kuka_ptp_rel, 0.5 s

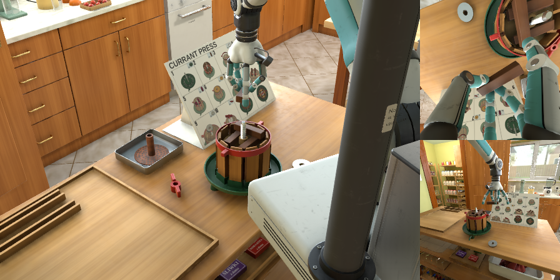R joints 5 43 83 0 54 -49, 680 -51 231, 0 0 -100, 71 70 0, 18, tips 0 -17 146, 90 -29 144, 10 14 146, -10 14 146, -89 -29 145. Torso joints 830. Base. Camera -372 504 847, 77 -32 -56, -40 -92 -3

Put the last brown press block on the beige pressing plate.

PTP_REL {A1 -5.55, A2 -11.09, A3 15.18, A4 -0.09, A5 -4.08, A6 -34.38}
GRIP(3.1)
SET_ring({ring_x -1.2, ring_y -0.8, ring_z 0.2})
